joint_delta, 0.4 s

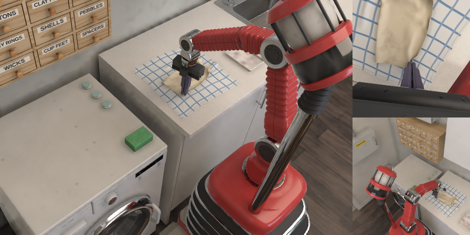R joints -1 11 113 0 56 -104, 487 11 931, -1 0 -100, -97 -26 1, 2. Camera -255 931 2120, 42 -50 -76, -69 -72 10

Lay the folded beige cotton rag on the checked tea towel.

R489498503497497510498
